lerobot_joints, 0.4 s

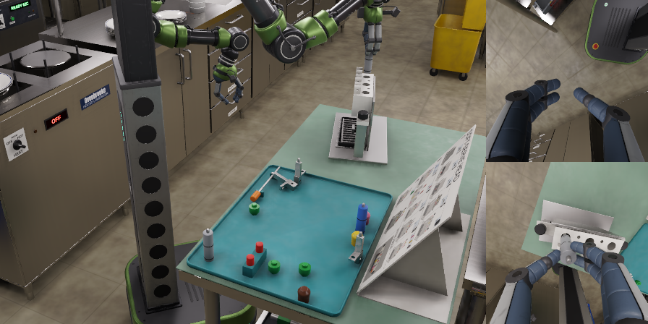R joints -5 28 94 34 -106 121, 615 -125 1188, 1 -9 -100, -20 -98 9, 13, tips 0 -16 144, 12 13 147, -12 15 146. L joints 2 -27 109 0 -110 0, 249 227 911, 19 1 -98, -98 -4 -19, 20, tips 0 19 145, 12 -18 147, -12 -18 147. Torso joints 841. Base. Camera -266 -1610 1772, 25 82 -51, 96 -29 0
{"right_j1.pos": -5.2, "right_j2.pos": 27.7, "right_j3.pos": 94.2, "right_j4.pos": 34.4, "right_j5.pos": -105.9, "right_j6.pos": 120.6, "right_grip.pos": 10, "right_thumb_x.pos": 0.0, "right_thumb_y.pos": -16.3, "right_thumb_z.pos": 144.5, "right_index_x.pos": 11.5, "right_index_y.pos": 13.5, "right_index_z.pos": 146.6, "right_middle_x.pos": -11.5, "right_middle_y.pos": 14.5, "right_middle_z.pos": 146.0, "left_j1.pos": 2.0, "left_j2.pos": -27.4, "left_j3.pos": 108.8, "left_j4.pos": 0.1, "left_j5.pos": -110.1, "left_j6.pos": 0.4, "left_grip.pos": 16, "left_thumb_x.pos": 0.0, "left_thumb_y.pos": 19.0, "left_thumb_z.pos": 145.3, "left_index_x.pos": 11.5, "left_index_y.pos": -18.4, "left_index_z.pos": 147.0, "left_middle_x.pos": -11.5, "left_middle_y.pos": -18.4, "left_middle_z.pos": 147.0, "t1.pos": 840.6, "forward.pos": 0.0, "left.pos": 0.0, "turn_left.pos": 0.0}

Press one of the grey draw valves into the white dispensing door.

{"right_j1.pos": -5.0, "right_j2.pos": 27.0, "right_j3.pos": 94.1, "right_j4.pos": 34.3, "right_j5.pos": -105.3, "right_j6.pos": 119.9, "right_grip.pos": 0, "right_thumb_x.pos": 0.0, "right_thumb_y.pos": 2.6, "right_thumb_z.pos": 136.1, "right_index_x.pos": 11.5, "right_index_y.pos": -3.0, "right_index_z.pos": 139.7, "right_middle_x.pos": -11.5, "right_middle_y.pos": -2.2, "right_middle_z.pos": 138.4, "left_j1.pos": 2.0, "left_j2.pos": -27.4, "left_j3.pos": 108.8, "left_j4.pos": 0.1, "left_j5.pos": -110.1, "left_j6.pos": 0.4, "left_grip.pos": 17, "left_thumb_x.pos": 0.0, "left_thumb_y.pos": 19.2, "left_thumb_z.pos": 145.3, "left_index_x.pos": 11.5, "left_index_y.pos": -18.3, "left_index_z.pos": 147.0, "left_middle_x.pos": -11.5, "left_middle_y.pos": -18.3, "left_middle_z.pos": 147.0, "t1.pos": 840.6, "forward.pos": 0.1, "left.pos": 0.0, "turn_left.pos": 0.0}
